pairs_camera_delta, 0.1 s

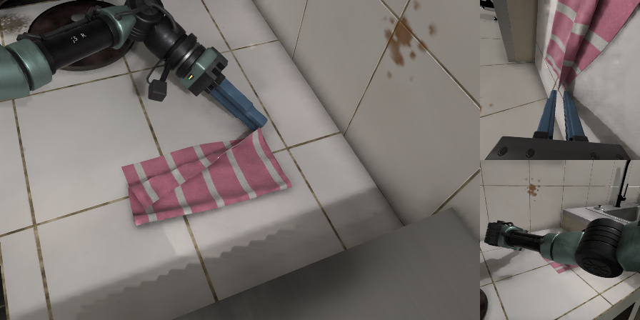R 26 -64 696, 73 64 24, -44 18 88, 13. Camera 559, 9 -56 -83

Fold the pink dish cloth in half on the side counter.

position x=-6 y=-10 z=+1 rotation rx=+0.1 ry=+0.0 rz=-0.1 grip=-1
